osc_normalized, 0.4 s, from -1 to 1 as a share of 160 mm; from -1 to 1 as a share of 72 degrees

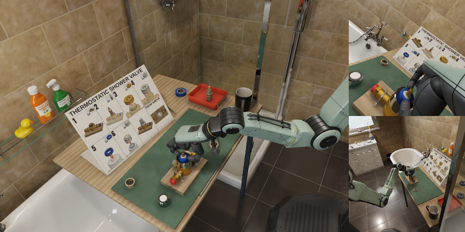R 641 289 925, 17 6 -98, 99 0 17, 17, tips 22 31 128, 23 81 131, 8 54 76, -14 51 67. Camera 342 872 1691, 36 -67 -65, -91 -41 -9

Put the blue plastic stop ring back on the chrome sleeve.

[-0.001, 0.000, -0.012, 0.000, 0.000, 0.000, 0.74, 0.000, 0.000, 0.000, -0.006, 0.024, 0.012, 0.000, 0.000, 0.000, 0.000, 0.000, 0.000]
